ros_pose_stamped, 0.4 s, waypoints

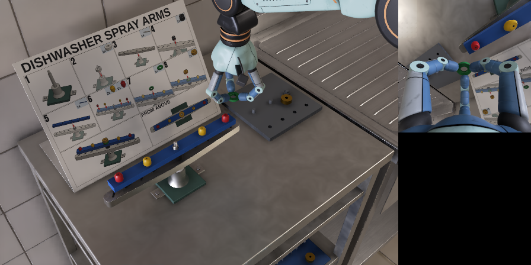R 546 159 145, 1 -1 -100, 75 66 0, 23, tips 0 -21 132, 17 9 132, -16 10 132. Camera -117 537 775, 66 -29 -70, -42 -91 -2
pose: {position: {x: 0.5460, y: 0.1594, z: 0.1448}, orientation: {x: 0.411, y: 0.912, z: -0.002, w: 0.004}}
gripper: {position: 0.0234}
thumb: {thumb_x: 0.0000, thumb_y: -0.0214, thumb_z: 0.1323}
index: {index_x: 0.0167, index_y: 0.0092, index_z: 0.1318}
middle: {middle_x: -0.0161, middle_y: 0.0096, middle_z: 0.1322}

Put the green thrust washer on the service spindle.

pose: {position: {x: 0.5150, y: 0.2479, z: 0.1681}, orientation: {x: 0.532, y: 0.847, z: 0.001, w: -0.001}}
gripper: {position: 0.0088}
thumb: {thumb_x: 0.0000, thumb_y: -0.0129, thumb_z: 0.1274}
index: {index_x: 0.0062, index_y: 0.0036, index_z: 0.1248}
middle: {middle_x: -0.0055, middle_y: 0.0021, middle_z: 0.1247}
